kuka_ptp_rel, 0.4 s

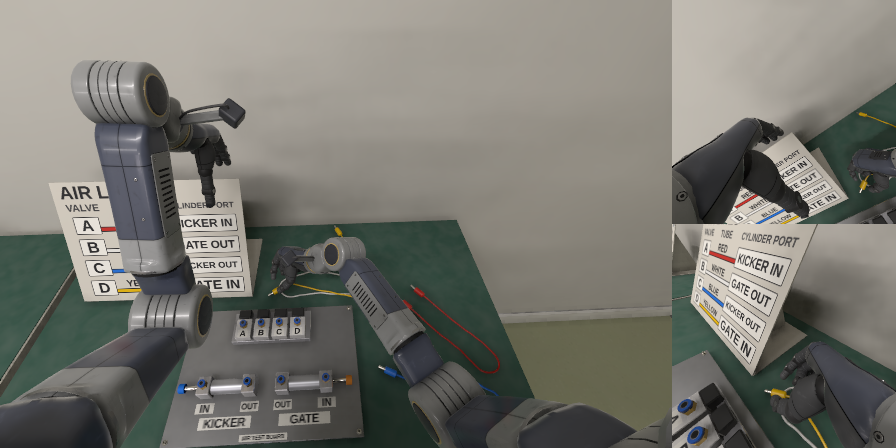R joints -17 30 -12 63 37 -54 2, 522 123 45, -24 47 -85, 89 45 0, 15, tips 15 26 124, 15 67 125, 6 43 74, -10 40 66, -21 39 60. L joints 3 57 -4 95 4 -115 3, 560 194 343, 0 0 -100, -100 0 0, 96, tips 15 12 123, 21 -106 124, 4 -106 125, -13 -107 122, -28 -104 102. Torso joints 685. Base. Camera 114 -3 695, 68 -3 -74, -5 -100 0

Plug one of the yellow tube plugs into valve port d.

R: PTP_REL {A1 -0.23, A2 -0.11, A3 0.02, A4 -1.25, A5 0.43, A6 1.21, A7 -0.77}
R: GRIP(14.4)
